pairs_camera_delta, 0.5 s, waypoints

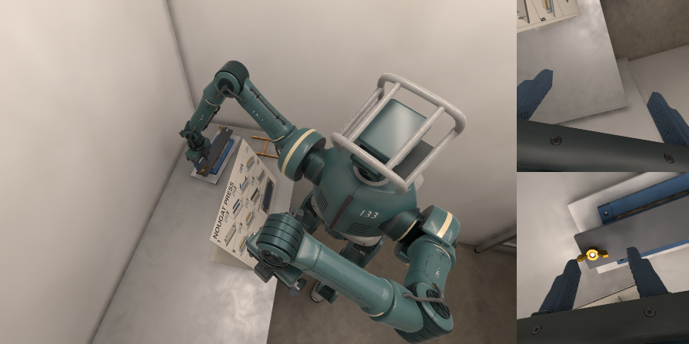R -244 -39 1182, 1 56 83, 46 -74 49, 55. L 33 218 598, 0 55 83, 74 56 -37, 110. Base. Camera 1073, 0 -55 -83

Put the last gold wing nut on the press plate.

R: position x=+17 y=-69 z=+40 rotation rx=-0.5 ry=-15.8 rz=-30.8 | L: position x=+0 y=+0 z=+0 | base forward=+0 left=+0 turn_left=+0.0
